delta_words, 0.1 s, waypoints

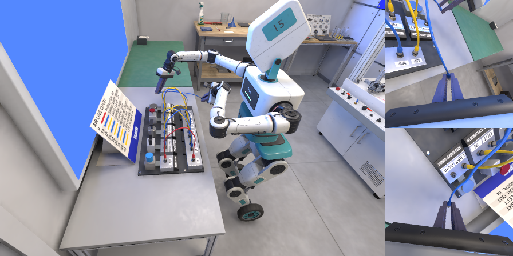R -199 706 1193, -39 91 -14, -56 -35 -75, 13. L 114 706 1119, -35 70 63, 14 -62 77, 11. Base. Camera 816, 4 65 76, 100 -6 0

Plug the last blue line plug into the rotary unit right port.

R right 23 up 12 near 13 tipnear 11 cw 8 tipright 9 close 5 L left 7 up 8 near 63 tipnear 8 ccw 2 tipleft 5 close 11 B500500500
